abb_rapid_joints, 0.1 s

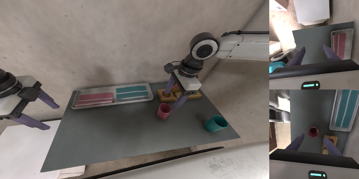R joints 114 61 -111 124 101 -81 -25, 371 -239 175, 0 6 -100, 100 -9 0, 89. L joints 114 69 -107 122 -80 90 -40, 371 299 193, 0 0 -100, 100 -4 0, 81. Torso joints 379. Base. Head -11 49. Camera 147 -14 545, 65 -12 -75, -18 -98 0
T_ROB_R: MoveAbsJ [113.9,61.0,-111.4,124.0,100.7,-80.6,-24.9], vmax, fine, tool0;
T_ROB_R: g_MoveTo 89.0;
T_ROB_L: MoveAbsJ [113.9,69.1,-107.5,122.5,-80.4,89.6,-40.2], vmax, fine, tool0;
T_ROB_L: g_MoveTo 81.0;
Set_torso [378.7];
Set_base [0.0,0.0,0.0];
Set_head [-10.6,48.7];

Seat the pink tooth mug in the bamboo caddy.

T_ROB_R: MoveAbsJ [108.8,57.2,-115.1,125.1,93.1,-76.4,-21.7], vmax, fine, tool0;
T_ROB_L: MoveAbsJ [113.9,69.1,-107.4,122.5,-80.4,89.6,-40.3], vmax, fine, tool0;
Set_base [-0.1,-0.1,0.0];
